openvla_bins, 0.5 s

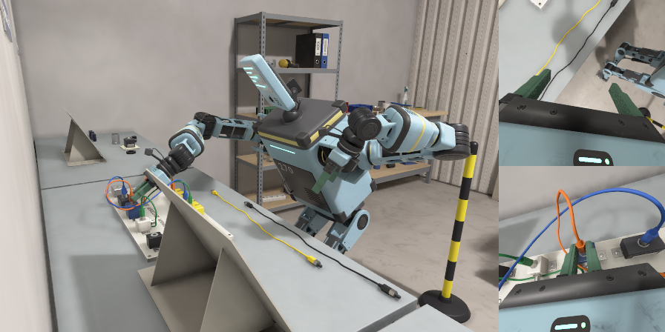R -385 102 1168, -71 65 -27, -52 -22 83, 16. L 222 50 1027, -40 78 49, 54 -23 81, 110. Base. Camera 1354, 1 -96 -27

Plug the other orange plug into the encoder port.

128 129 128 128 128 127 71 128 128 128 128 128 128 255 128 128 128
